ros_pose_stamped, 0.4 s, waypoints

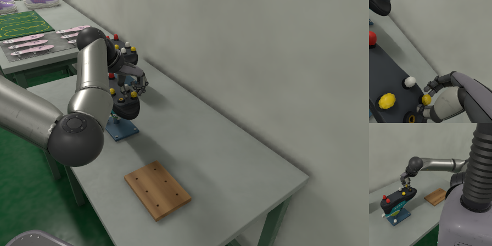R 403 -324 182, -1 1 -100, 85 -52 -1, 25, tips 12 20 105, 20 58 106, 5 58 105, -8 34 55. Base. Camera -194 -743 619, 73 31 -61, 40 -92 2
pose: {position: {x: 0.4026, y: -0.3236, z: 0.1824}, orientation: {x: -0.873, y: -0.488, z: 0.003, w: 0.006}}
gripper: {position: 0.0253}
thumb: {thumb_x: 0.0124, thumb_y: 0.0205, thumb_z: 0.1045}
index: {index_x: 0.0203, index_y: 0.0585, index_z: 0.1056}
middle: {middle_x: 0.0055, middle_y: 0.0582, middle_z: 0.1050}
ring: {ring_x: -0.0085, ring_y: 0.0339, ring_z: 0.0554}
base: {forward: 0.0000, left: 0.0000, turn_left: 0.000}

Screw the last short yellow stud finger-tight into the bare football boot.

pose: {position: {x: 0.4014, y: -0.3269, z: 0.1831}, orientation: {x: -0.772, y: -0.635, z: 0.003, w: -0.001}}
gripper: {position: 0.0097}
thumb: {thumb_x: 0.0125, thumb_y: 0.0276, thumb_z: 0.1045}
index: {index_x: 0.0203, index_y: 0.0474, index_z: 0.1057}
middle: {middle_x: 0.0055, middle_y: 0.0502, middle_z: 0.1051}
ring: {ring_x: -0.0085, ring_y: 0.0339, ring_z: 0.0555}
base: {forward: -0.0001, left: 0.0001, turn_left: 0.000}
